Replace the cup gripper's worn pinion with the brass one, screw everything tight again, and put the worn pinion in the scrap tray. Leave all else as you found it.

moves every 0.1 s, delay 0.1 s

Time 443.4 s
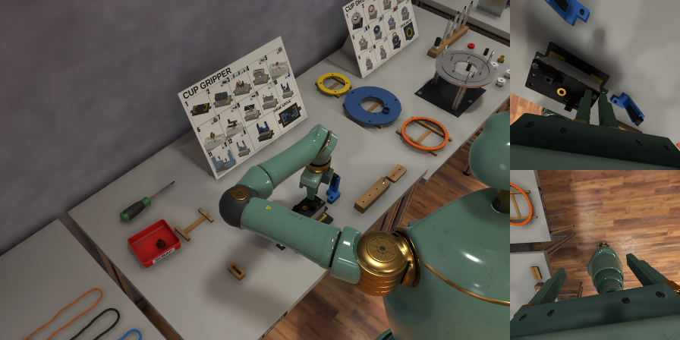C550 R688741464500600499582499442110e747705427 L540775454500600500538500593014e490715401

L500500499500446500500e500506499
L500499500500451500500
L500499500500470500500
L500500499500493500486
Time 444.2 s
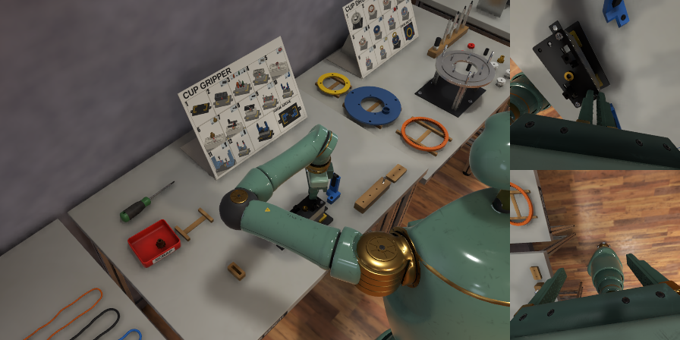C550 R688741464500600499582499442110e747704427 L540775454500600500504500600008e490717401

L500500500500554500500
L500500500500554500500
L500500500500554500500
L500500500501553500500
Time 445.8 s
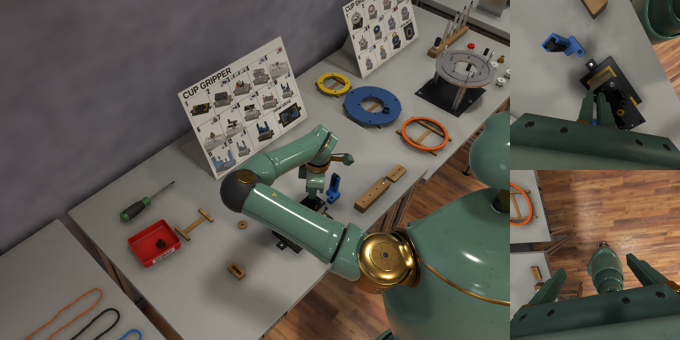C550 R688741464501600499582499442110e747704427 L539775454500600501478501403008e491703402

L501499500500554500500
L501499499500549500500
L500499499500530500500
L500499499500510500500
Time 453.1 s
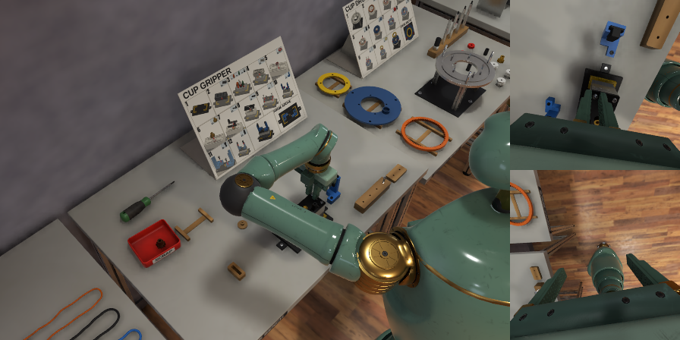C550 R688741464500600499582499442110e747705427 L539774454500600500578500437014e491706402

L500500499500447500500
L500500499500446500500
L500500499500446500500
L500499499500446500500
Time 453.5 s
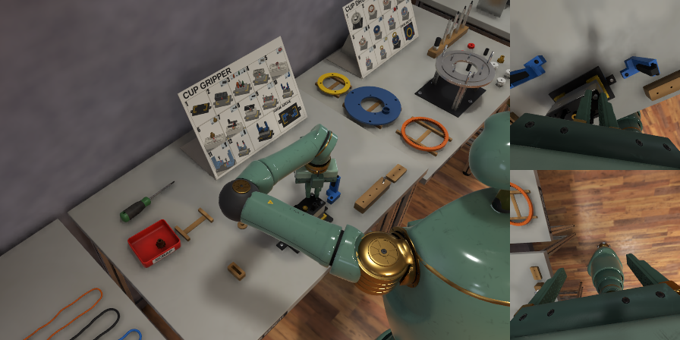C550 R688741464500600499582499442110e747705427 L540774454500600500599500514014e490710401

L500499500500446500500e500505500
L501500500500446500500
L501500500500447500500
L500500500500447500500
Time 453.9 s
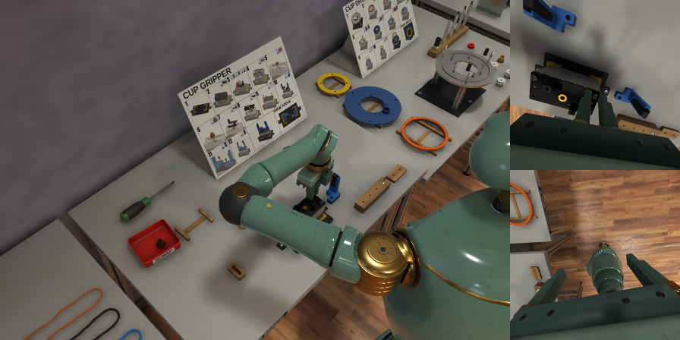C550 R688741464500600499582499442110e747705427 L540774454500600500556500583014e490713401

L500500500500446500500
L500500500500447500500
L500499499500451500500
L500499499500469500500
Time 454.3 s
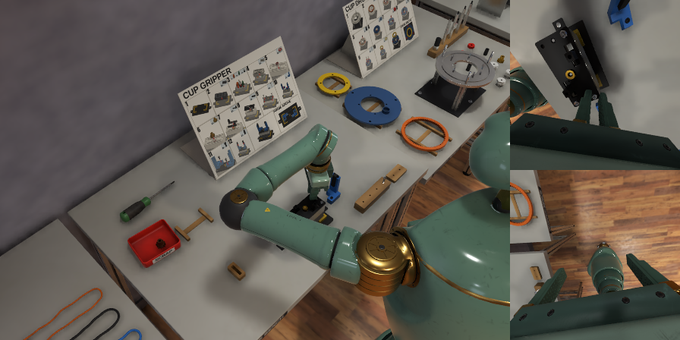C550 R688741464500600499582499442110e747705427 L540775455500600500478500597014e490718401

L500500500500493500486
L500500500500522500500
L500500500500544500500
L500500500500552500500e500487501
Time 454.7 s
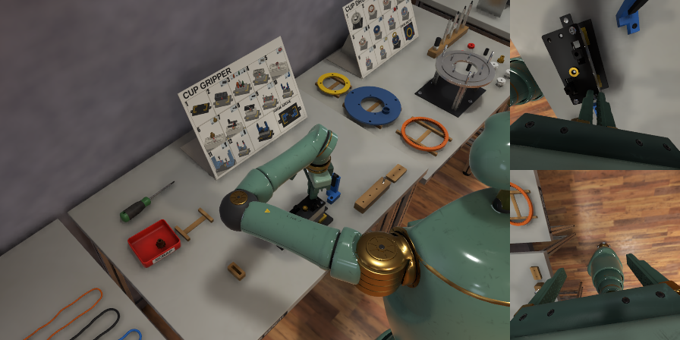C550 R688741464500600499582499442110e747705427 L540774454500600500484500599008e490719401

L500500500500554500500
L500500500500554500500
L501500500500554500500
L501500500501554500500
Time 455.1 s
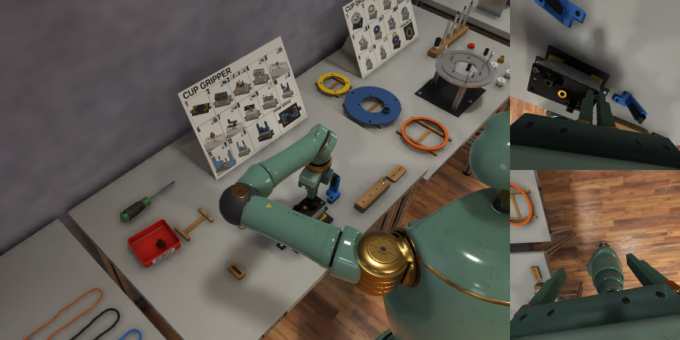C550 R688741464501600499582499442110e747704427 L540774454500600499562500579008e490714401

L501500500501553500500
L500500499500555500500
L500500499500554500500
L500500499500553500500
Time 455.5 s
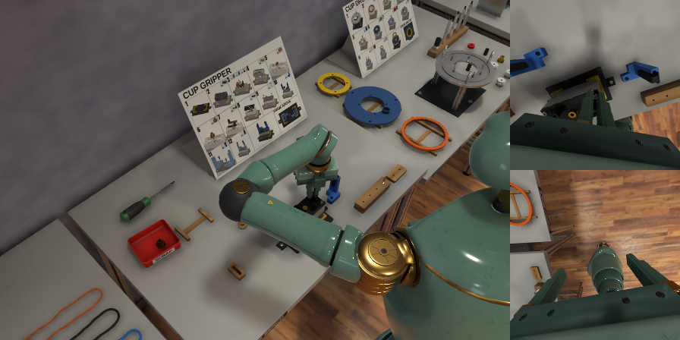C550 R688741464501600499582499442110e747704427 L540775454500600500600500507008e490710402

L500500500500553500500
L500500500500554500500
L500500500500554500500e502490502
L500500500500554500500
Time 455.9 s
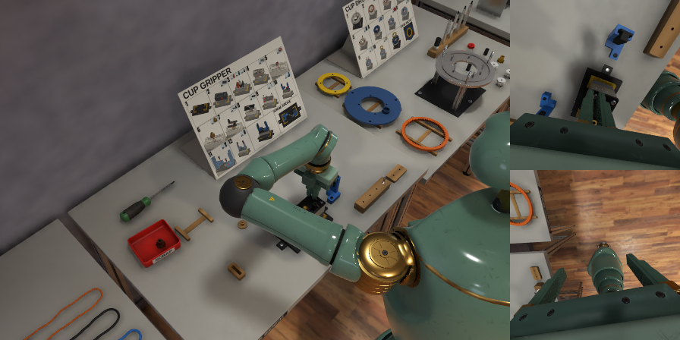C550 R688741464501600499582499442110e747704427 L539775453500600500573500432008e491707402

L501500499500554500500
L500500499500554500500
L500500499500554500500
L501500499500554500500
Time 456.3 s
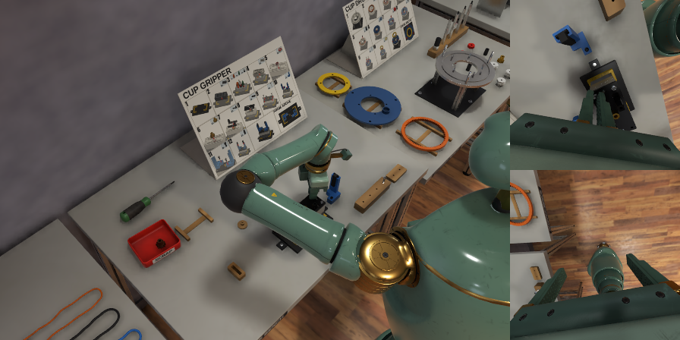C550 R688741464500600499582499442110e747705427 L539775454500600500498500400008e491703402

L501500500500553500500
L500499500500553500500
L500499500500550500500
L500499500500531500500
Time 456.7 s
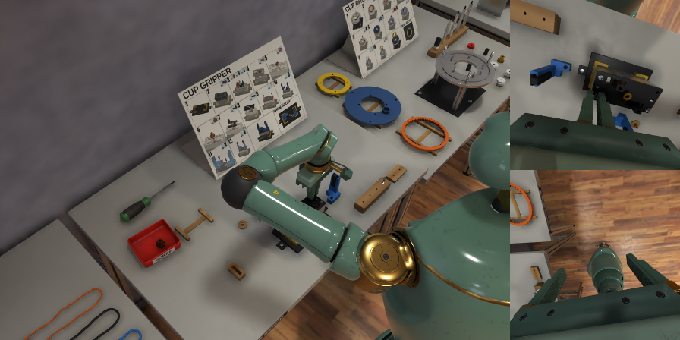C550 R688741464501600499582499442110e747705427 L539775454500600500426500433008e492700403

hold
hold
hold
L500499500500477500514e500500500
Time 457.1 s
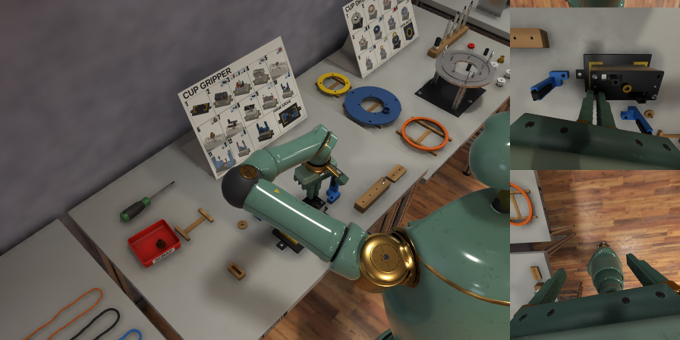C550 R688741464501600499582499442110e747705427 L539775454500600500415500448008e492700403

L500499500500454500506
L500500499500446500500
L500500499500446500500
L500500500500446500500
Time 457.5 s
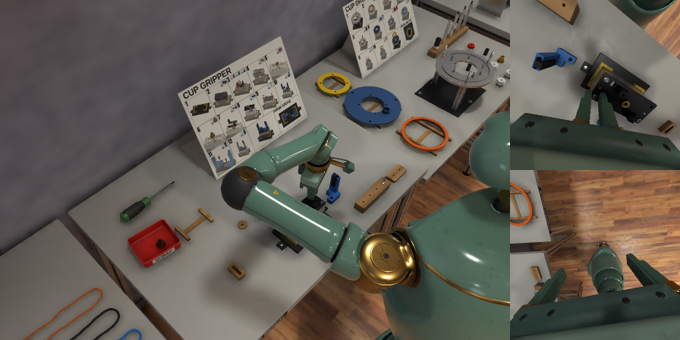C550 R688741464500600499582499442110e747705427 L539775454500600500465500406014e492701403

L501500500500446500500
L501500500500446500500
L500499499500447500500e499504499
L500499499500447500500
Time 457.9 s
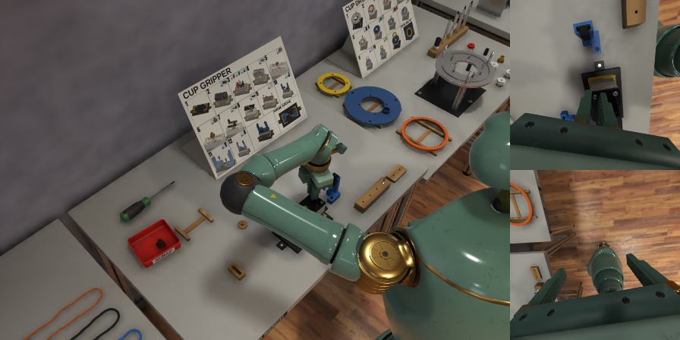C550 R688741464500600499582499442110e747705427 L539775454500600500546500411014e491705402

L500499500500446500500
L500500500500446500500
L500500500500446500500
L500500499500447500500
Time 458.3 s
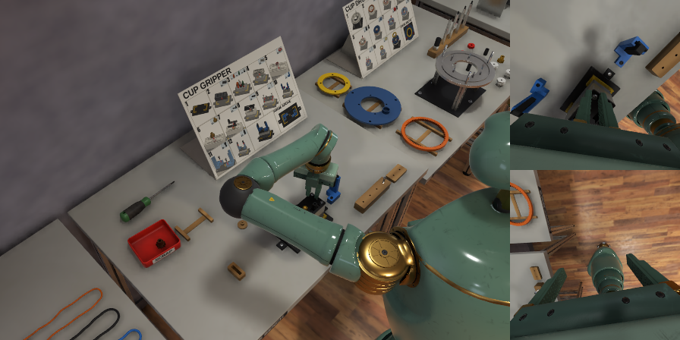C550 R688741464500600499582499442110e747705427 L540774454500600500596500474014e491708402

L499500499500446500500
L500499499500447500500
L500500500500447501500
L500500499500447500500e500505500
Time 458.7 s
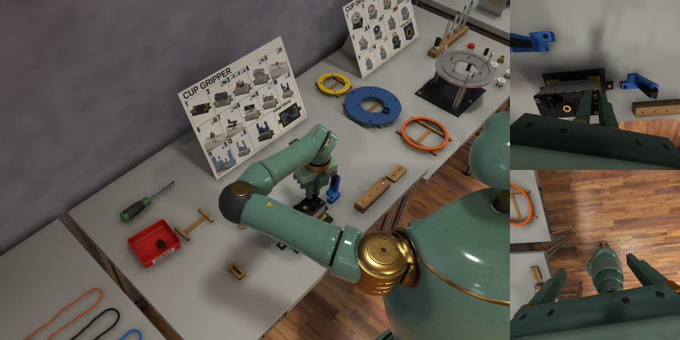C550 R688741464500600499582499442110e747705427 L540774454500600500585500553014e490712401

L500500499500446500500
L500499499500447500500
L500500500500446500500
L500500500500446500500
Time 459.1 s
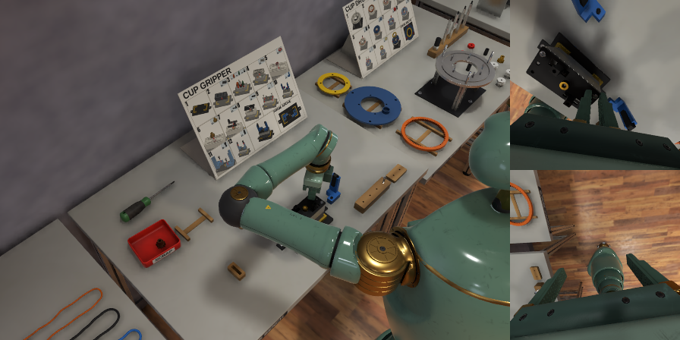C550 R688741464500600499582499442110e747705427 L540774454500600500518500598014e490715401

L500500500500450500500
L501500499500469500500
L501500499500493500486
L500500500500522500500
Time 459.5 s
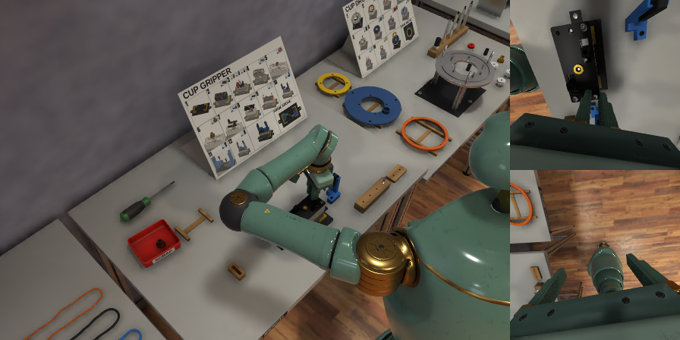C550 R688741464500600499582499442110e747705427 L540775454500600500460500592014e490719401

L500500500500544500500
L500500500500553500500
L500500500500554500500
L500500500500554500500
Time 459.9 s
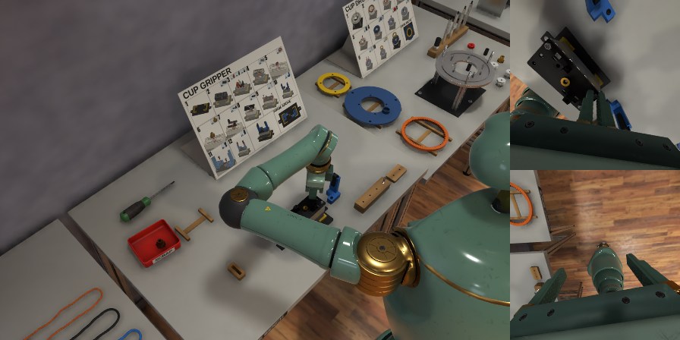C550 R688741464500600499582499442110e747705427 L540775454500600500525500597008e490716401

L500500500500553500500e501488502
L500500500500554500500
L500500500500554501500
L500500500501554500500
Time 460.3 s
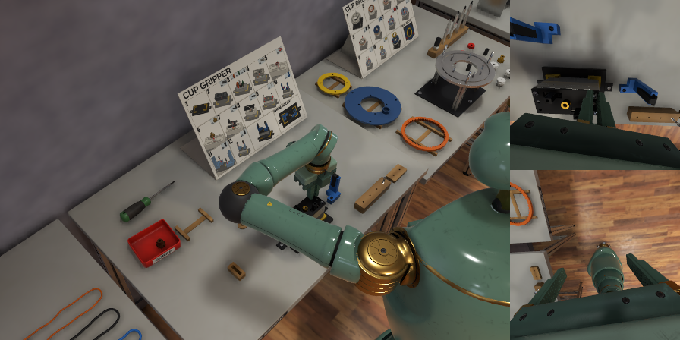C550 R688741464501600499582499442110e747705427 L540775454500600499588500547008e490712401

L500500500501554500500
L500499500500553500500
L500499501500553500500
L500499501500553500500
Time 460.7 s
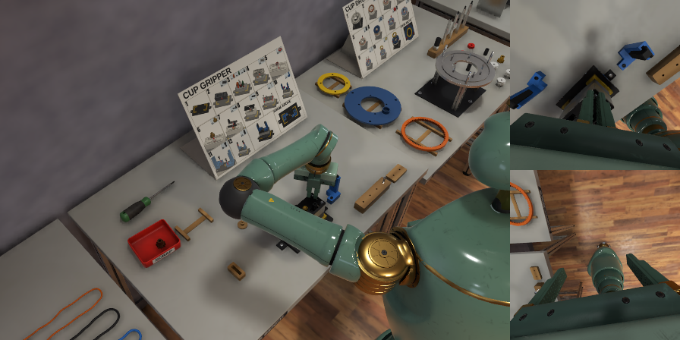C550 R688741464501600499582499442110e747705427 L540775453500600500594500466008e491708402

L500499500501553500500
L500499500501553500500
L500499500500554500500e502489501
L500499500500554500500
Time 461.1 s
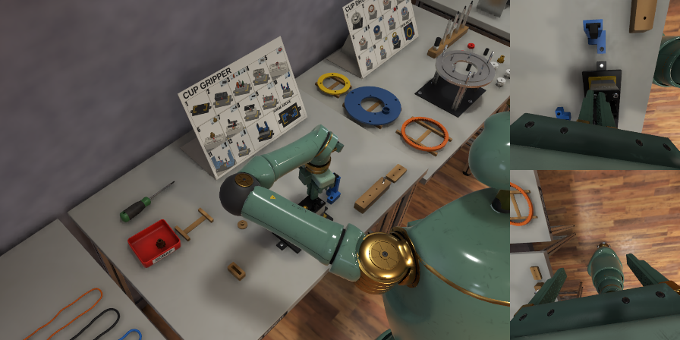C550 R688741464501600499582499442110e747705427 L539775453500600500538500408008e491705402

L500499500500553500500
L500499500500554500500
L500499500500553500500
L500499500500554501500
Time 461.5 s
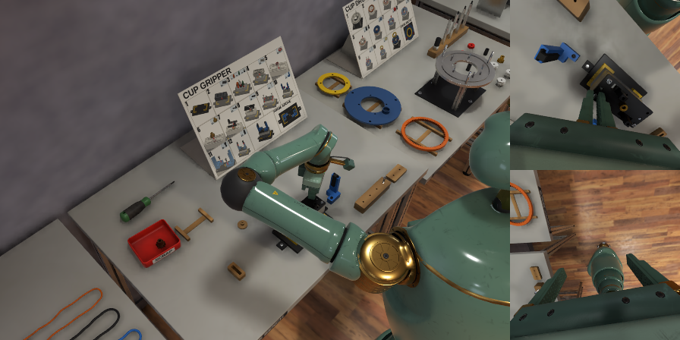C550 R688741464501600499582499442110e747705427 L539775454500600500458500409008e492701402

L500499500500550501500
L500499500500531500500
hold
hold
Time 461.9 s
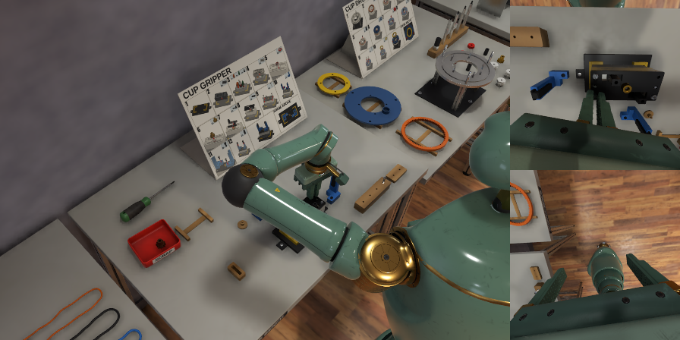C550 R688741464501600499582499442110e747705427 L539775454500600500415500448008e492699403

hold
L500499500500477500514
L500499500500454500506
L500499500500447500500
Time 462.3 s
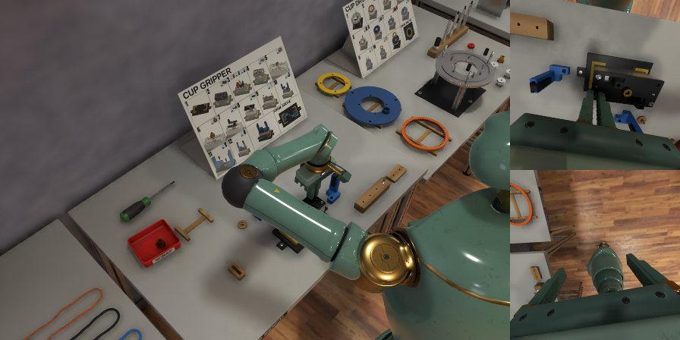C550 R688741464500600499582499442110e747705427 L539775454500600500430500428021e492700403

L500500499500446500500e498504498
L500500499501447500500
L500499499500446500500
L500500500500445500500
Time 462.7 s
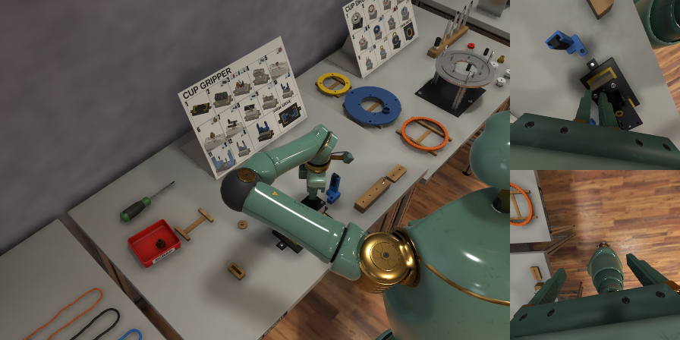C550 R688741464500600499582499442110e747704427 L539774454500600500505500400014e492702402

L500500500500446500500
L500499499500447500500
L500499499500446500500
L501500499500446500500
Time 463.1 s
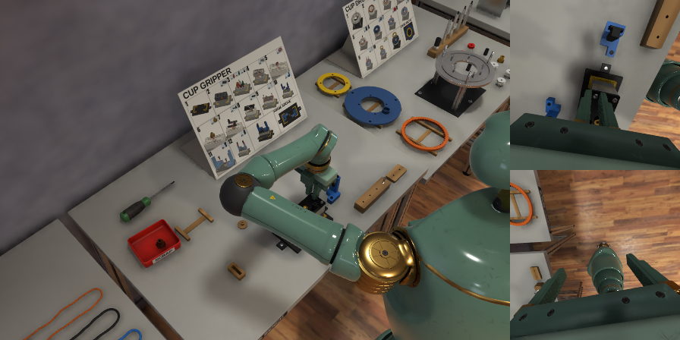C550 R688741464500600499582499442110e747704427 L539774453500600500578500437014e491706402

L500500500500446500500
L500500500500446500500e500505501
L500500499500446500500
L501499500500447500500
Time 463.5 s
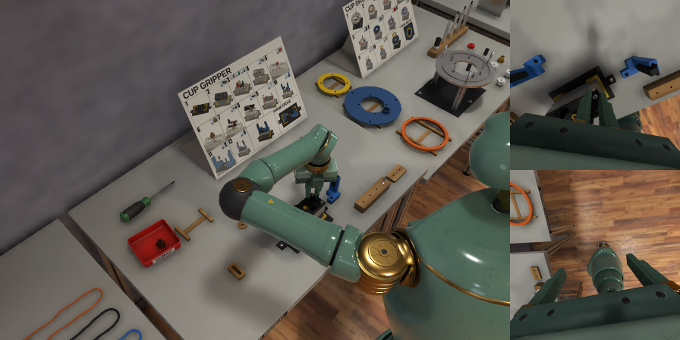C550 R688741464500600499582499442110e747705427 L540775453500600500599500515014e490709402

L500499500500447500500
L500500500500446501500
L500500500500446500500
L500500500500447500500
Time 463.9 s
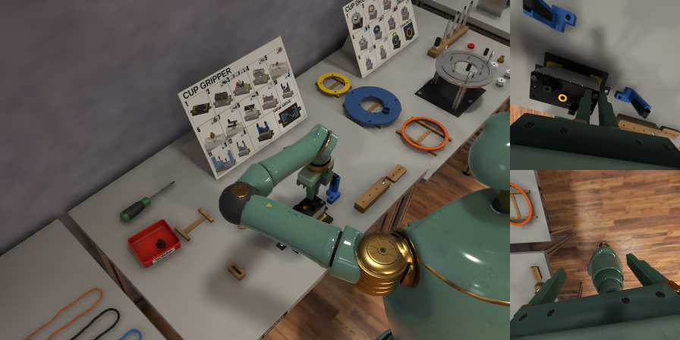C550 R688741464500600499582499442110e747705427 L540774454500600500556500583014e490713401

L500500499500446500500
L501500499500446500500
L501500500500451500500
L500500500500470500500
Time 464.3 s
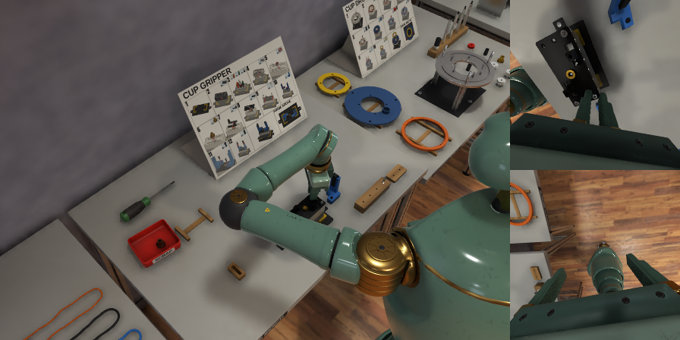C550 R688741464500600499582499442110e747705427 L540774454500600500477500597014e490718401

L500500499500493500486e500497500
L500500499500519500500
L500499500500540500500
L500499500500549500500
